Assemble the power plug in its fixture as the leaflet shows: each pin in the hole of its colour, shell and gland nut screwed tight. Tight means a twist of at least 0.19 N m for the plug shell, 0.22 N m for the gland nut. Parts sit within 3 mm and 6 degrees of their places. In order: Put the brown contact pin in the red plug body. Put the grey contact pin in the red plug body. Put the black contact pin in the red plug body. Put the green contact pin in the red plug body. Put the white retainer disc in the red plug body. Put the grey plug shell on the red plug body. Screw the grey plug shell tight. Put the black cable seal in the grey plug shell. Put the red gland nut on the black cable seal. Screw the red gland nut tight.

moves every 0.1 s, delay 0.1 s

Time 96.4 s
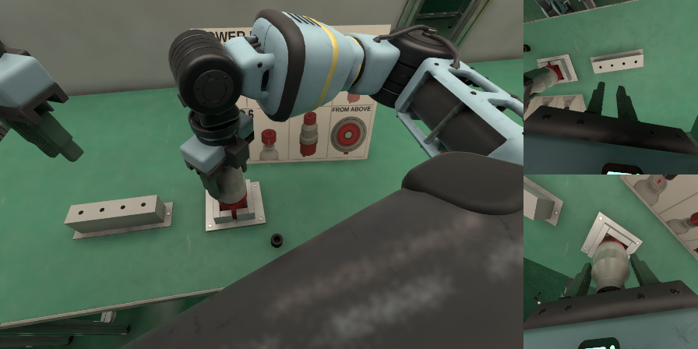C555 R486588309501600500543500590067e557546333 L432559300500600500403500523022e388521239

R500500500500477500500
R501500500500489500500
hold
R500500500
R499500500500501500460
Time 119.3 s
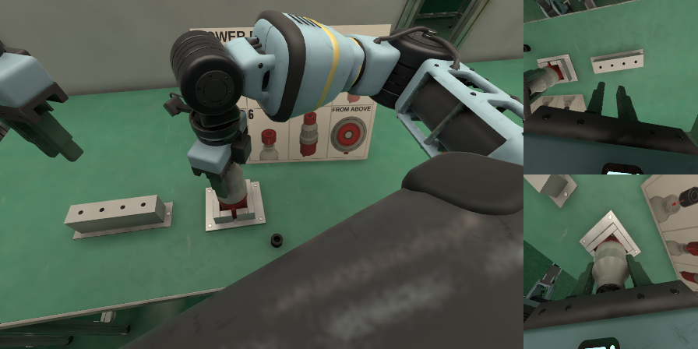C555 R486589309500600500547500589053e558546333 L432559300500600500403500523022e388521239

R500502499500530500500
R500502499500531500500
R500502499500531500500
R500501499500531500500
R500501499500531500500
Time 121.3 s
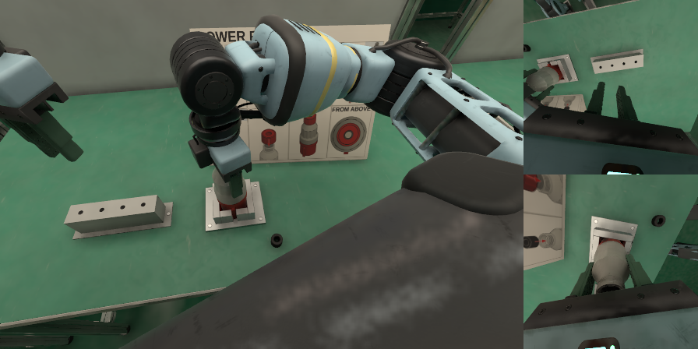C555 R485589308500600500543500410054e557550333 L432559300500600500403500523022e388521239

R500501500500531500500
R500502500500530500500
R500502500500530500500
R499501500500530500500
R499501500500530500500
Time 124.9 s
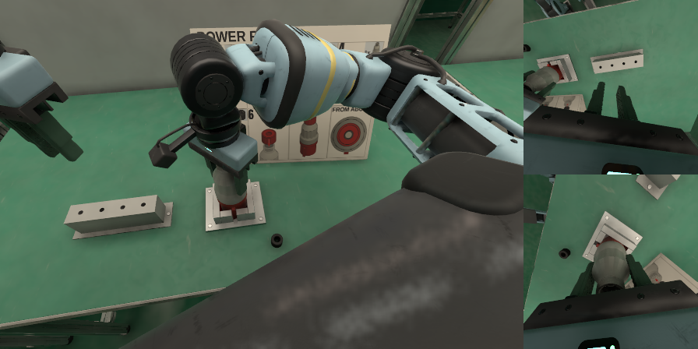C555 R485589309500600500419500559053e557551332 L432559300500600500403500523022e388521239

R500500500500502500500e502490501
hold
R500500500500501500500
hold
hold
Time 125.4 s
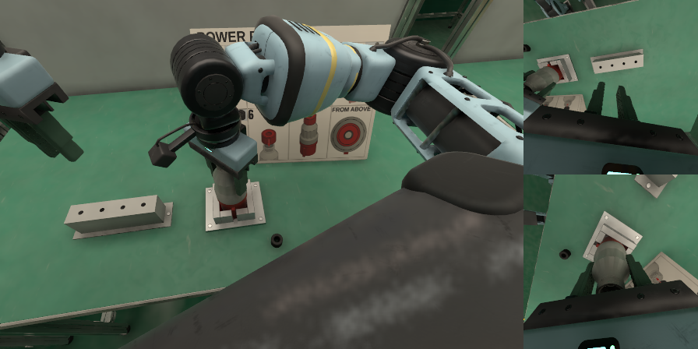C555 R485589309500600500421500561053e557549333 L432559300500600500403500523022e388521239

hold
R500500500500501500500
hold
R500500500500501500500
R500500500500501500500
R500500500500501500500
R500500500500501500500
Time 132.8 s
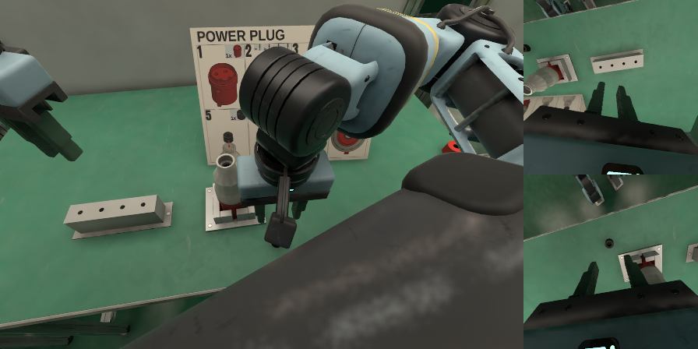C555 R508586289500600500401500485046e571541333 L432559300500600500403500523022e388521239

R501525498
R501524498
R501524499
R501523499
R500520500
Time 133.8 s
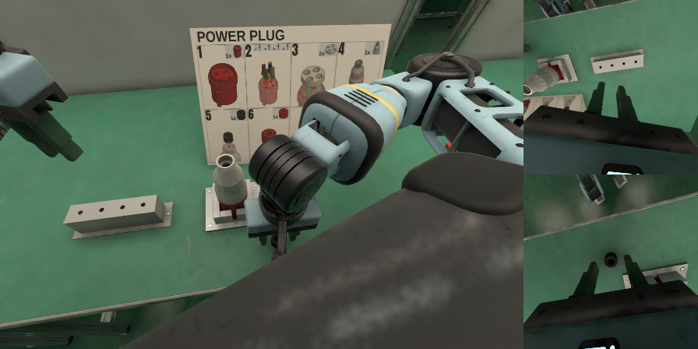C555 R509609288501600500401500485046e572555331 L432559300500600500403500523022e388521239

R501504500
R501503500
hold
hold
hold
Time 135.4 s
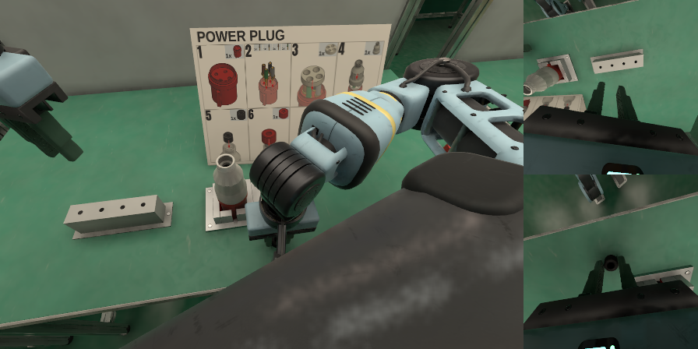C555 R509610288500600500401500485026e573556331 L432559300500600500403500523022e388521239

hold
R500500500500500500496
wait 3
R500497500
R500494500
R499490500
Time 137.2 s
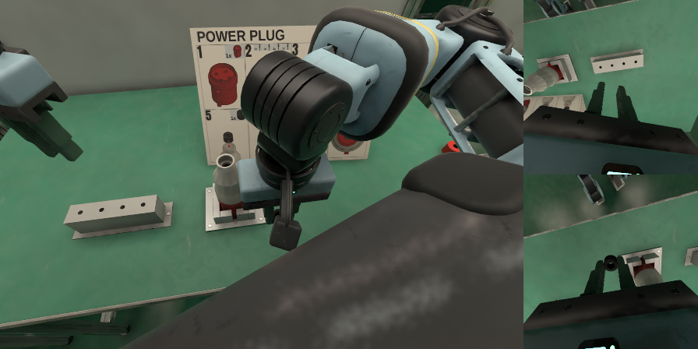C555 R508580289500600500401500485023e570536333 L432559300500600500403500523022e388521239

R491468508e494478498
R488470510
R485474513
R481481517e492482498
R477489521e490482497
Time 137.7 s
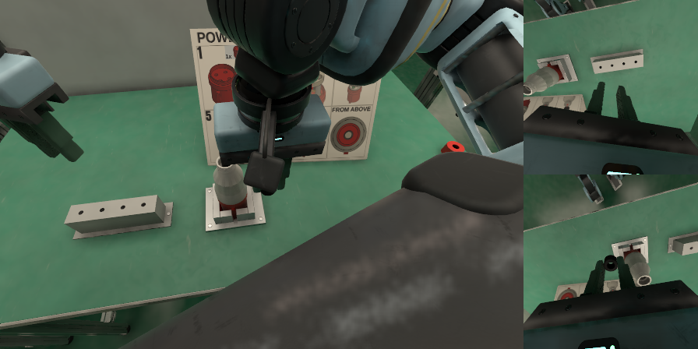C555 R501565295500600500401500485023e566527332 L432559300500600500403500523022e388521239

R475495523
R475500523
R477504521
R480504517
R486507511
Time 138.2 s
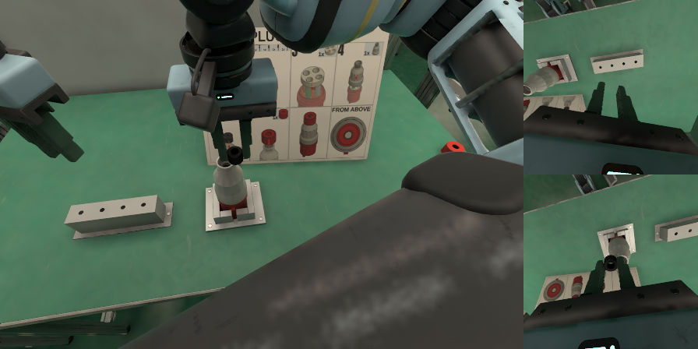C555 R487564307501600499401501485023e559526332 L432560300500600500403500523022e388521239

R492511506
R497511502
R499507501
R500503500
R500501500
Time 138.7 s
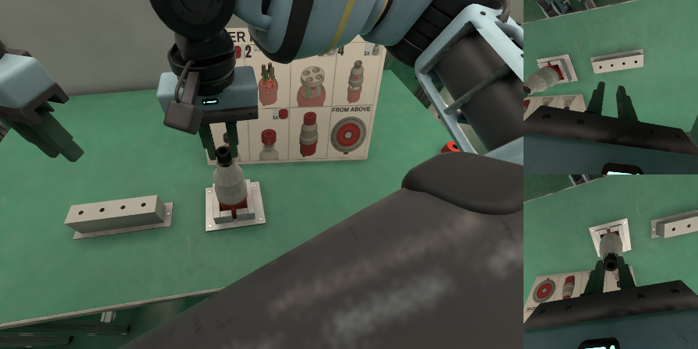C555 R485568309500600500401500485023e557528332 L432560300500600500403500523022e388521239

hold
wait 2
R500501500
R500502500
R500503500
hold
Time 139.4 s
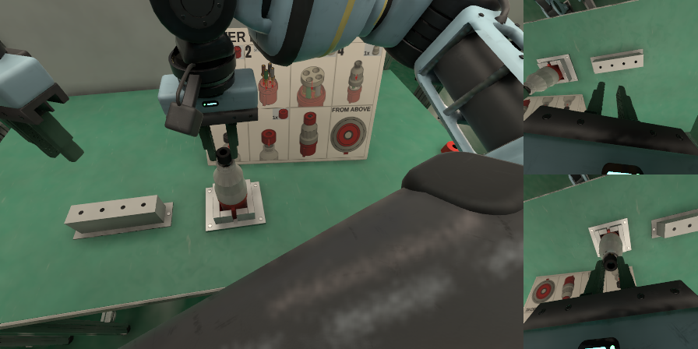C555 R485569309500600500401500485023e557529332 L432560300500600500403500523022e388521239

R500502500
R500502500
R500503500
R500503500
R500503500
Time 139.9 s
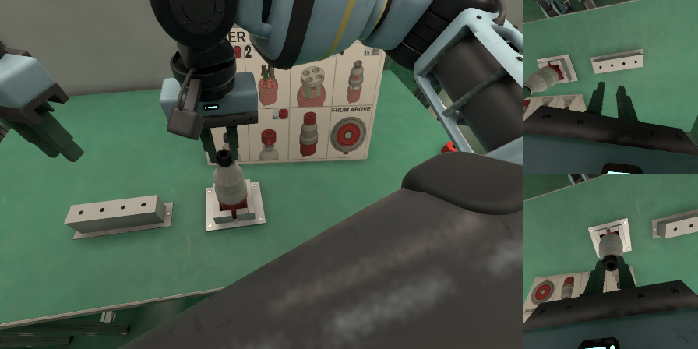C555 R485570309500600500401500485023e557529332 L432560300500600500403500523022e388521239

R499502500
R500503500
hold
R500500500
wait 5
R500500500500500500492
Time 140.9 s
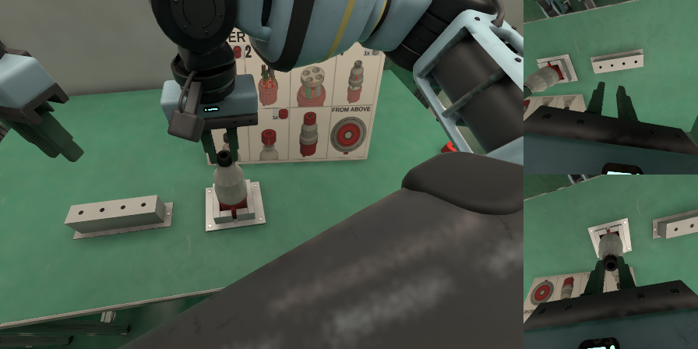C555 R485571309500600500401500485023e557530332 L432560300500600500403500523022e388521239

R500501500
hold
R500502499
R500503499
R500504500
R500506500
R500505500
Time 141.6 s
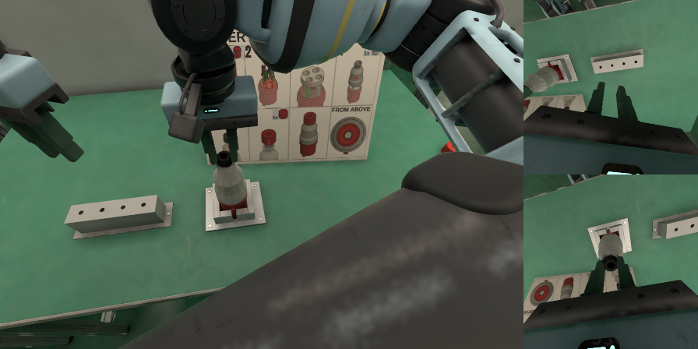C555 R485572309500600500401500485023e557530332 L432560300500600500403500523022e388521239

R500502500
R500502500
R500503499
R500503499
R500504500
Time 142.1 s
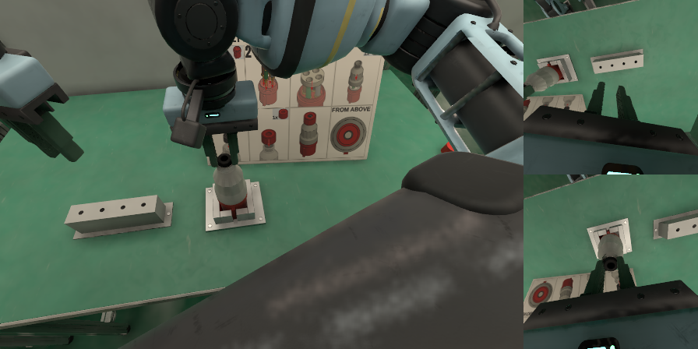C555 R485573309500600500401500485023e557531333 L432560300500600500403500523022e388521239

hold
R501505500
hold
hold
R500503499
R500501499500500500514
R500500500500500500509
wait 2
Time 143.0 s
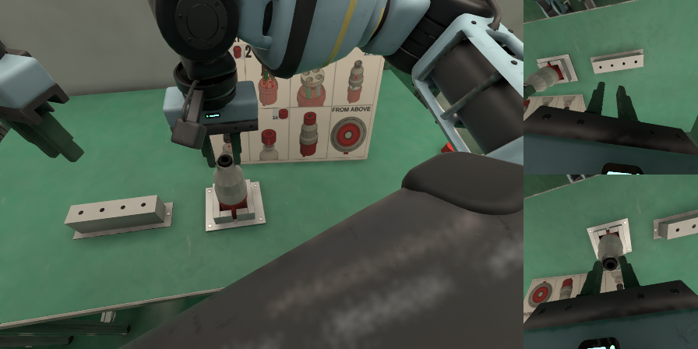C555 R485573309500600500401500485032e558531332 L432560300500600500403500523022e388521239

hold
R500499500
hold
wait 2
R500498500
R500496500
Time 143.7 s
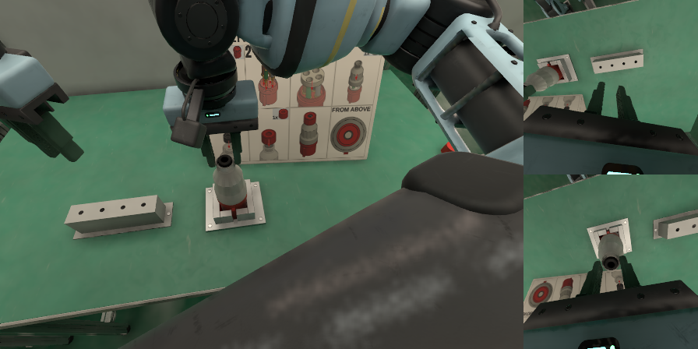C555 R485572309500600500401500485032e558531332 L432559300500600500403500523022e388521239

R500493500
R500490500
R501486501
R503483501
R510485503
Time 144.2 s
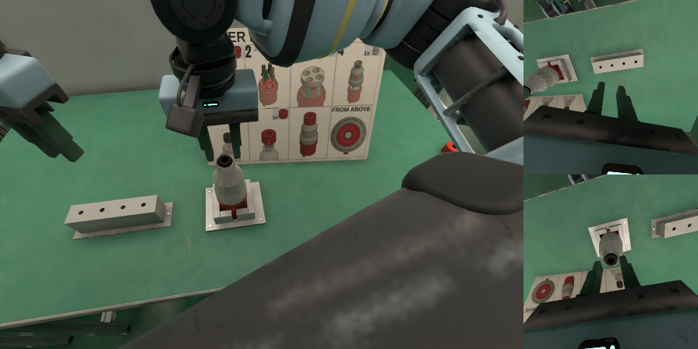C555 R485567309500600500401500485032e558528332 L432560300500600500403500523022e388521239

R517488506e519488499
R525494509500498500500e527491498
R531499511500496500504
R535502512500493499500
R537504512500490499503
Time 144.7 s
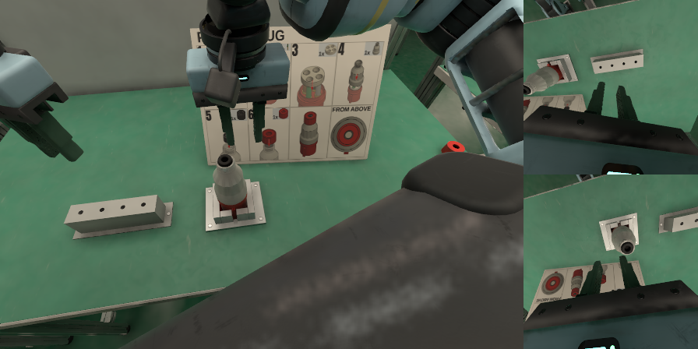C555 R498563313500600500402500481036e573526331 L432559300500600500403500523022e388521239

R540505513500488500500
R542506513500487500503
R543506514500487499500
R544505515500487499503
R543505515500488500500e544506480
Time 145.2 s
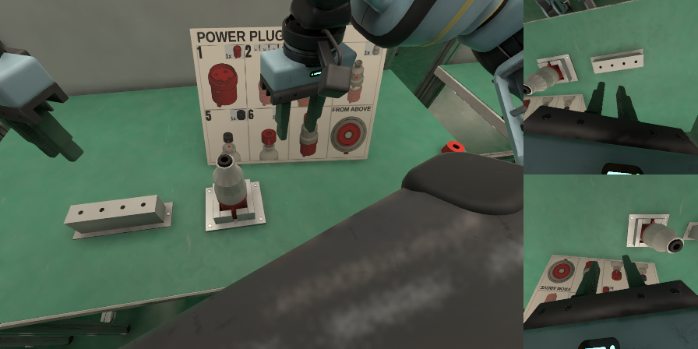C555 R522566321500600501410500457044e596532326 L432559300500600500403500523022e388521239

R543506514500488500500
R543506513500487500500
R544506513500487499505
R543505513500487499500
R541505512500487500503
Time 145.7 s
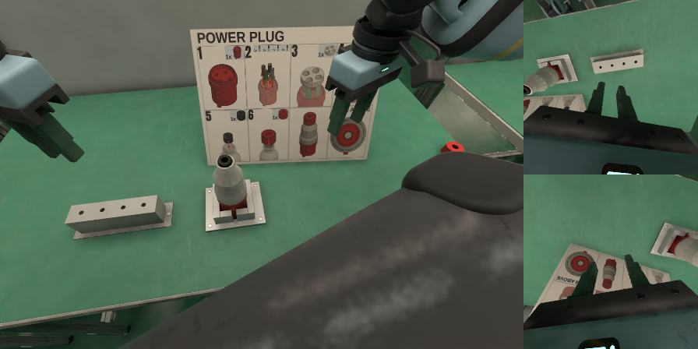C555 R545569328500600500423500436049e618537312 L432560300500600500403500523022e388521239

R542506511500487500500
R542506511500487499503
R542506511500487499500
R542507512500487500503
R542508511500487500500
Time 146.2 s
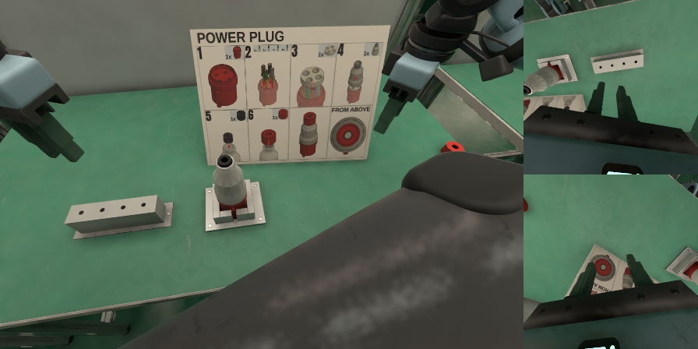C555 R566572334500600500438500421058e632539296 L432560300500600500403500523022e388521239

R542508511500487499503
R543508511501487499500e515502474
R542508510501487500503e512504476
R542507510500487500500
R542507510500487500500
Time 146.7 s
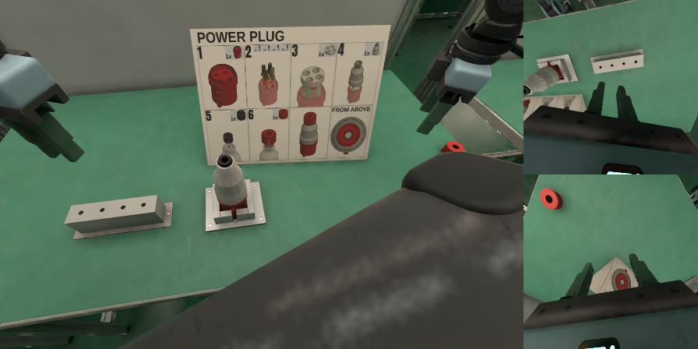C555 R589576340500600500459500409064e639539282 L432559300500600500403500523022e388521239

R542508510500487500500
R542508510500487499504
R542508512501487499500
R542508512501488500500e503504492
R539510510500488500500
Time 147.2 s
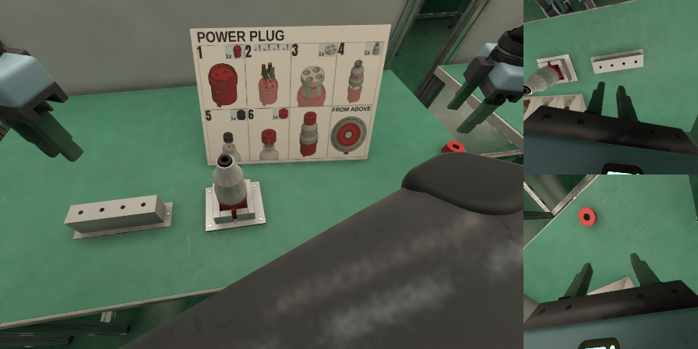C555 R612580346500600500482500402068e642540275 L432559300500600500403500523022e388521239

R536514509500488499500
R529521507500491499500
R521524506
R513524503501498500500
R508524501
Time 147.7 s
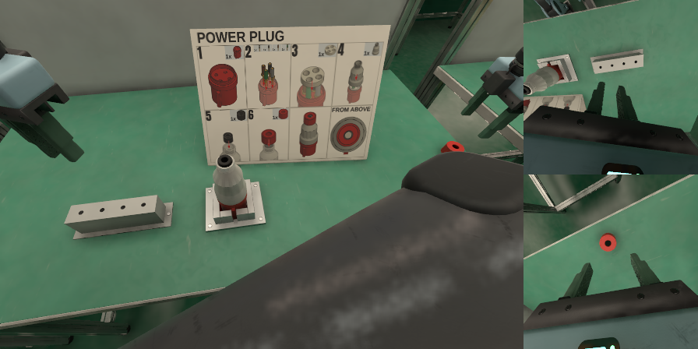C555 R628591350500600500497500400068e642540274 L432560300500600500403500523022e388521239

R504522500
R502519500
R501515500
R500511500
R500507500
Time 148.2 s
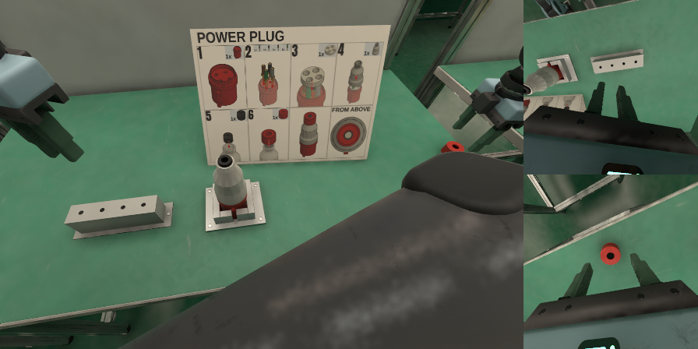C555 R629601350500600500498500400068e643540274 L432560300500600500403500523022e388521239

R500504500
R500502500
hold
hold
R500503500
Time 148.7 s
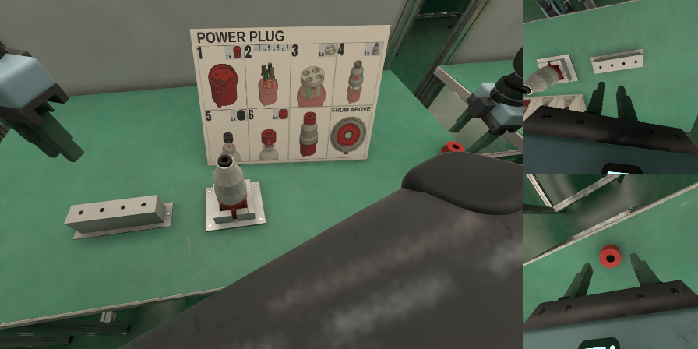C555 R629603350500600501498501400068e642540274 L432560300500600500403500523022e388521239

R500507500
R500511500
R500513500
R501514501e499503504
R501514500e499503504
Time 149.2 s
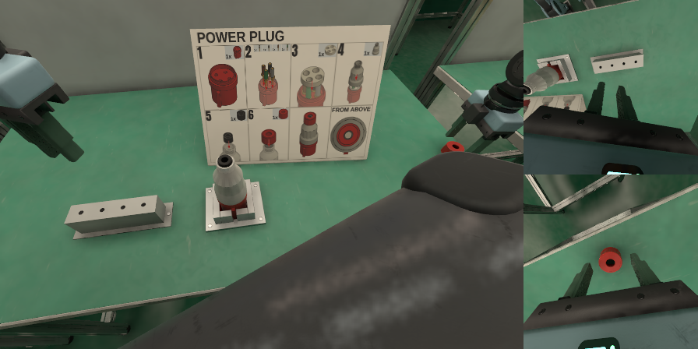C555 R630608350500600500498500400068e642540275 L432559300500600500403500523022e388521239

R500511500e500503501
R499507499
R500504500
R500502500
hold
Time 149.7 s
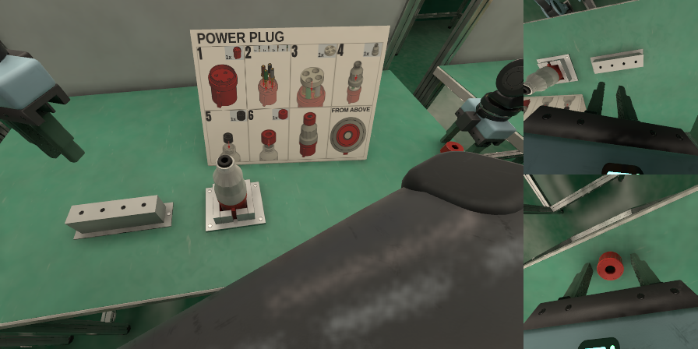C555 R630612350500600501498501400068e642541275 L432560300500600500403500523022e388521239

R500499500500500500494
hold
R500500500500500500494
hold
R500500500500500500494
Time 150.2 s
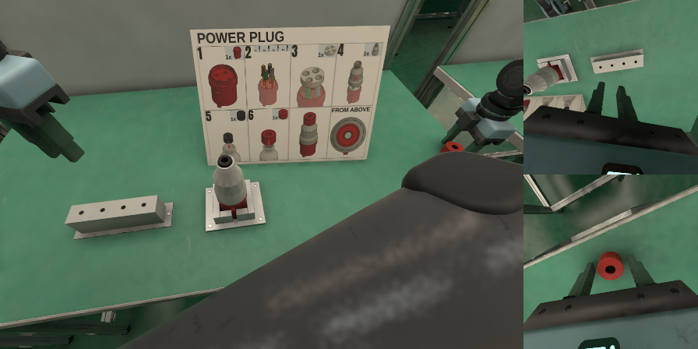C555 R629612350500600501498501400058e642541275 L432560300500600500403500523022e388521239

hold
R500500500500500500494
hold
R500500500500500500494
hold
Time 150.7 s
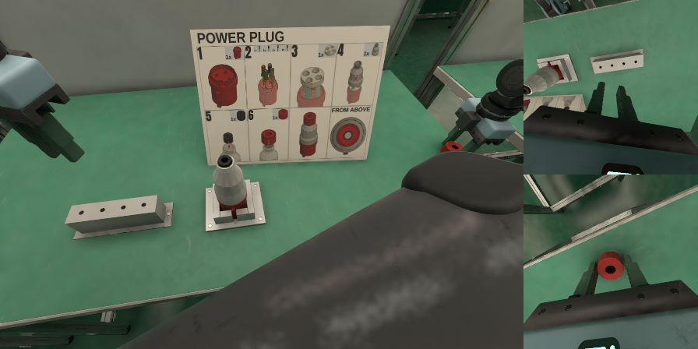C555 R629612350500600501498501400041e642541275 L432560300500600500403500523022e388521239

R500500500500500500494
hold
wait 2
R500498500
R500496500
R499493499
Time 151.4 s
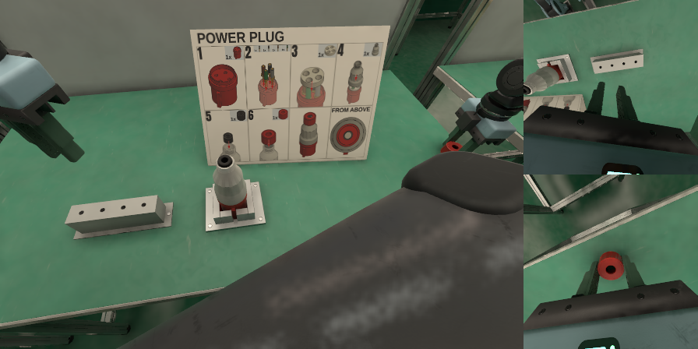C555 R629612350500600501498501400040e642541275 L432560300500600500403500523022e388521239

R499489499
R498484499
R498481499499499500500
R498478499499495500500
R498474500500491500500
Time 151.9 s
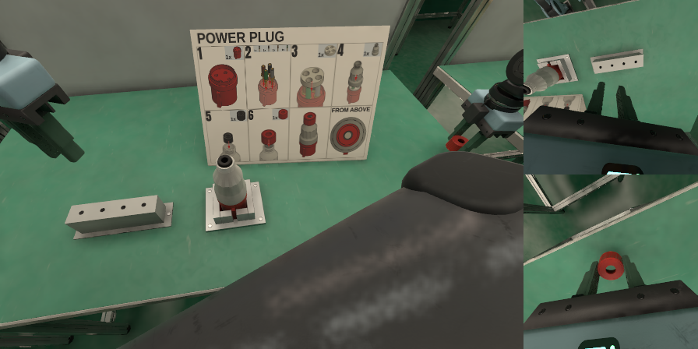C555 R629604349500600500500500400040e643540274 L432560300500600500403500523022e388521239

R496471499500489500500
R492468498500487500500
R485467497500486500500e500503500
R478468495500484500500
R469474493499483500500
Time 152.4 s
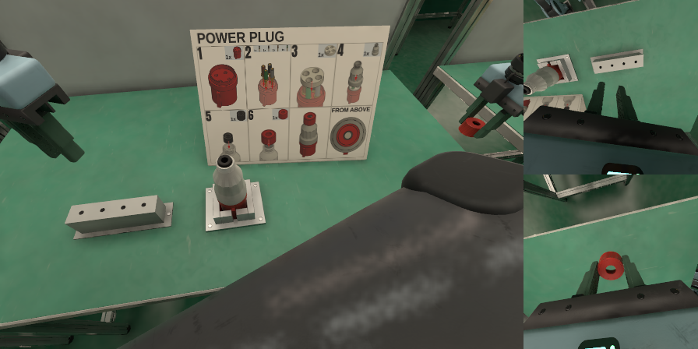C555 R624587348500600501523501403040e643540274 L432560300500600500403500523022e388521239

R461481491499483500500
R457487489500483500500
R456489489500482500500
R456490489500482500500
R455490489499483501500
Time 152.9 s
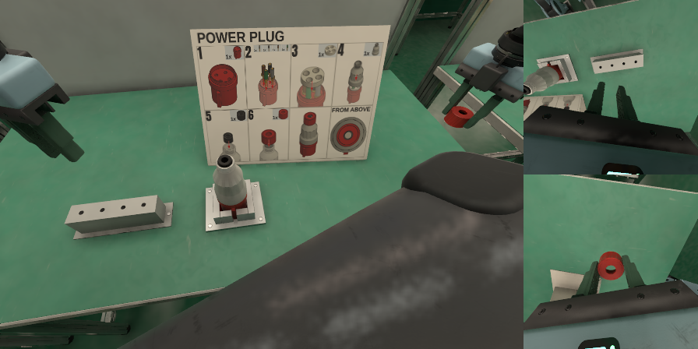C555 R602578343500600501553500415040e641539279 L432560300500600500403500523022e388521239

R455491489499483501500
R455491489500482500500
R455490489500482500500
R455490490500482500500
R456490490500483501500
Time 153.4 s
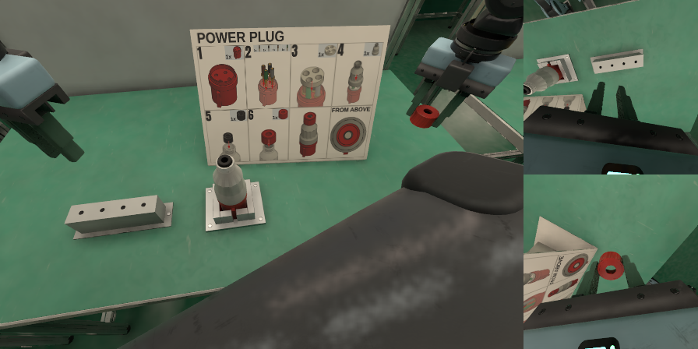C555 R578573337500600500578500437040e635539292 L432560300500600500403500523022e388521239

R457490488499483501500
R457490488499482500500
R456492488500482500500e475495532
R456493489500483500500e473493531
R456493489500483501500e470493530
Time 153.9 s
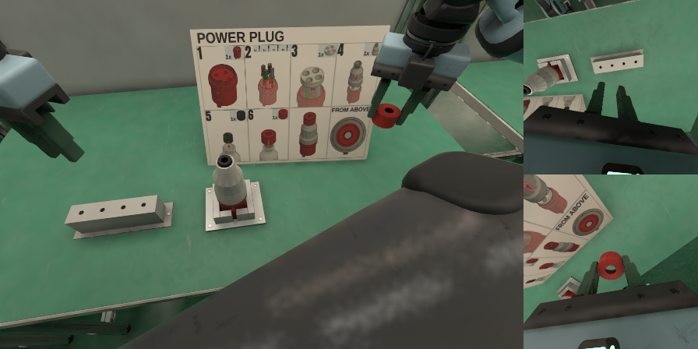C555 R554568330500600500594500466040e622537308 L432560300500600500403500523022e388521239

R457494489500482501500e466494529
R457494489500482500500e464493528
R456495487500483500500
R456495486500483501500
R457495485499482501500
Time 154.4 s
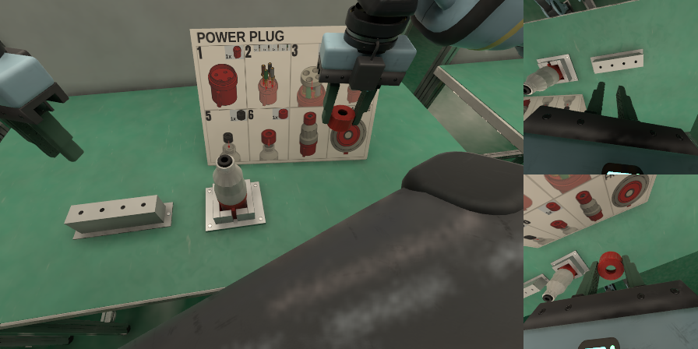C555 R529564323500600500600500502040e602533323 L432560300500600500403500523022e388521239

R457496485499482500500e457492519
R457496486500483500500e458483514
R457495487500483500500e458483511
R458494487500483501500e458487509
R460497487500484501500
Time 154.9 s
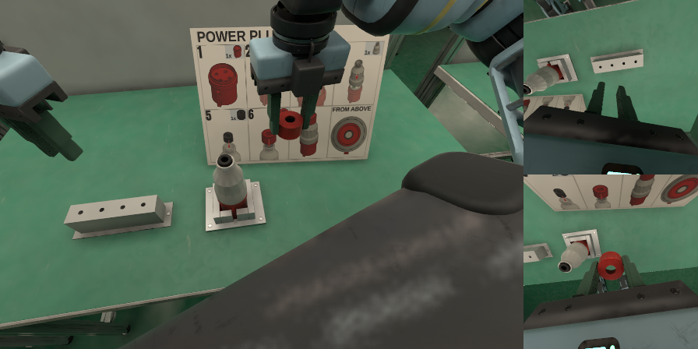C555 R505561315500600499594500535040e578526330 L432559300500600500403500523022e388521239

R464495489500485501500
R467496490500487500500e466491502
R470501491500490500500e472486498 Le500498499
R475506492500492501500e477491498
R483511494
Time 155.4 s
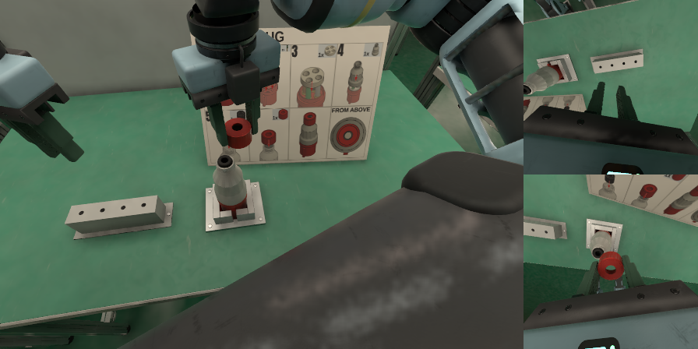C555 R490561310501600499585500553040e561522331 L432559300500600500403500523022e388520239

R490513497
R496516499500500500500
R499512500
R500508500
R501505500
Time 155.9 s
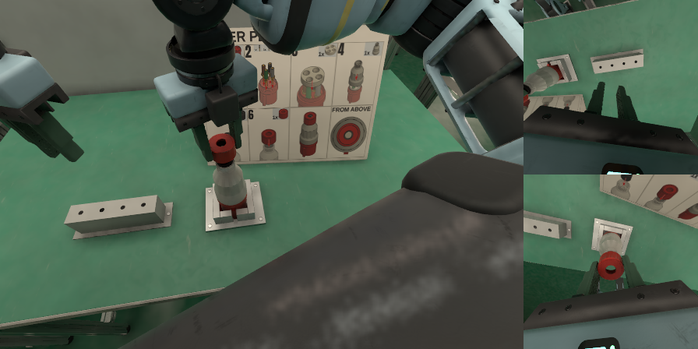C555 R486568309500600500583500555040e558525332 L432559300500600500403500523022e388520239

R500502500
R500501500
hold
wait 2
R500501500
hold
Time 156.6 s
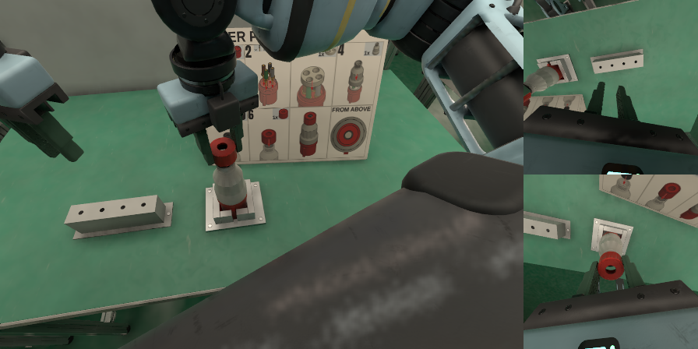C555 R486569309500600499583500555040e558526332 L432559300500600500403500523022e388520239

R500502499
R500502499
R500503500
R500502500
R500502500
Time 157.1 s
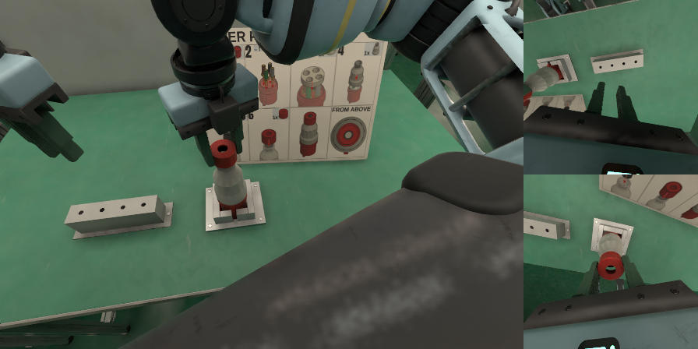C555 R486570309500600499583500555040e558526332 L432559300500600500403500523022e388520239

R500502500
R500503500
R500503500
R500502500
R500502500
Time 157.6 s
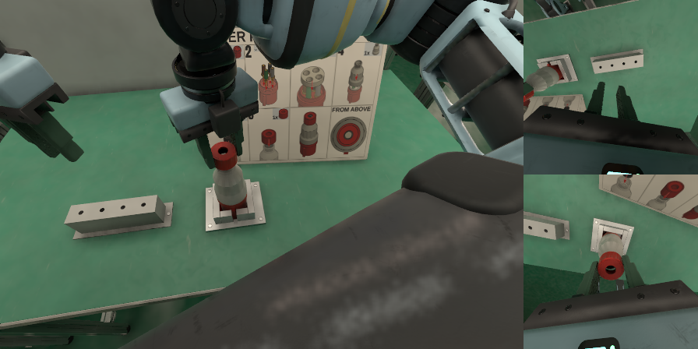C555 R486571309500600500583500555040e558527332 L432559300500600500403500523022e388520239

R500502500
R500502500
R500502500
R500502500
R500502500
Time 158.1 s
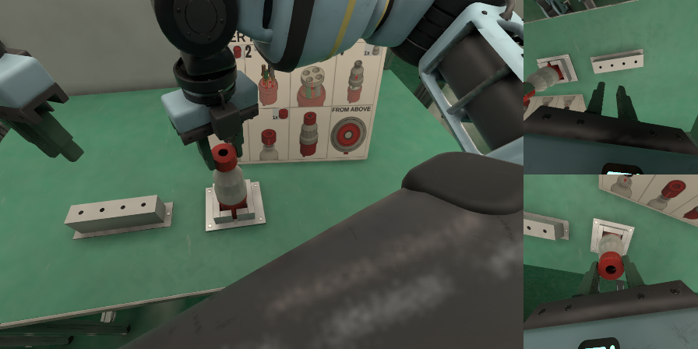C555 R486572309500600499583500555040e558528332 L432559300500600500403500523022e388520239

R500502500
R500503500
hold
R500502500
R500502500
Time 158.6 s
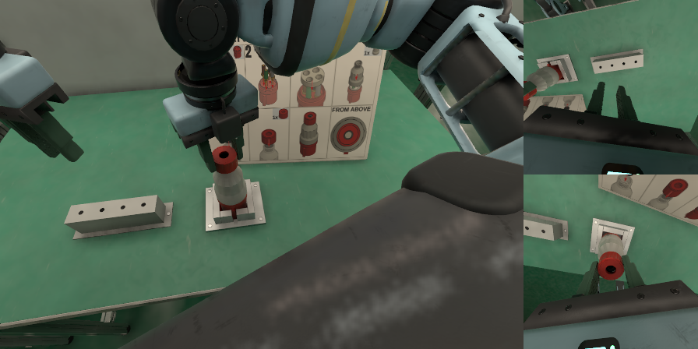C555 R486573309500600499583500555040e558528332 L432559300500600500403500523022e388520239

R499503500
R499503500
R500500500
hold
hold
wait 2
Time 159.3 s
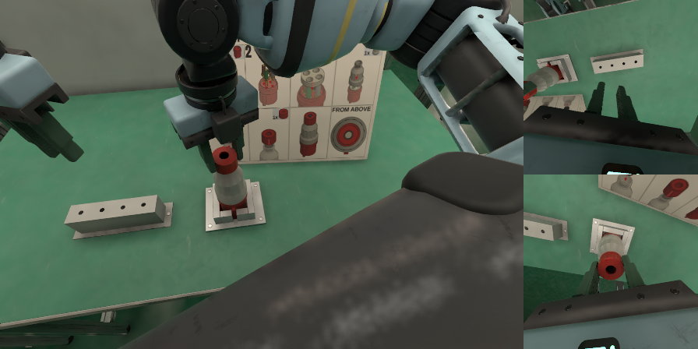C555 R486574309500600499583500555040e558529332 L432559300500600500403500523022e388520239

hold
R499500500500501500508
R499501500500505500500
R499501500500511500500
R500502500500518500500
R500502500500525500500
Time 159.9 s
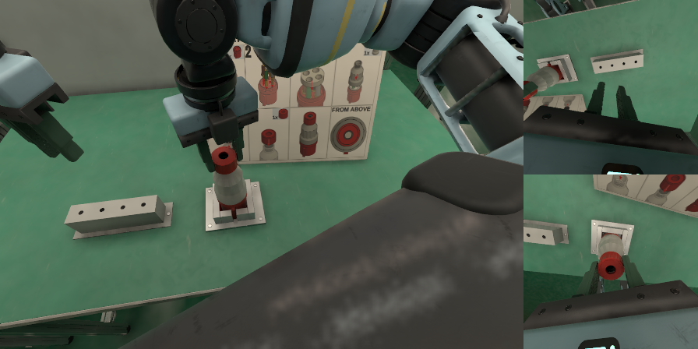C555 R485574309500600500591500542040e558528332 L432559300500600500403500523022e388520239

R500502500500528500500
R500501500500528500500
R499501500500528500500
R499502500500528500500
R500502500500528500500
